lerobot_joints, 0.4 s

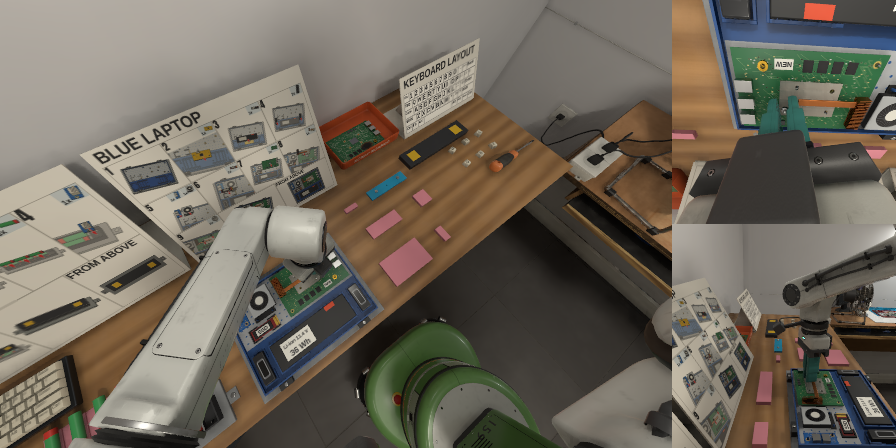R joints -83 83 122 118 -68 -66 125, 608 142 40, 0 0 -100, -24 97 0, 12. Torso joints 493. Base. Head -35 68. Camera 489 162 569, 31 -22 -93, -57 -82 0
{"j1.pos": -83.1, "j2.pos": 83.3, "j3.pos": 121.6, "j4.pos": 117.9, "j5.pos": -67.6, "j6.pos": -65.9, "j7.pos": 124.6, "grip.pos": 13, "t1.pos": 493.1, "forward.pos": 0.0, "left.pos": 0.0, "turn_left.pos": 0.0, "pan.pos": -35.0, "tilt.pos": 67.9}

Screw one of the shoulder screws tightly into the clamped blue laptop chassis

{"j1.pos": -85.2, "j2.pos": 80.1, "j3.pos": 118.8, "j4.pos": 118.3, "j5.pos": -66.3, "j6.pos": -70.2, "j7.pos": 104.3, "grip.pos": 13, "t1.pos": 493.1, "forward.pos": -0.1, "left.pos": -0.1, "turn_left.pos": 0.0, "pan.pos": -34.9, "tilt.pos": 67.9}
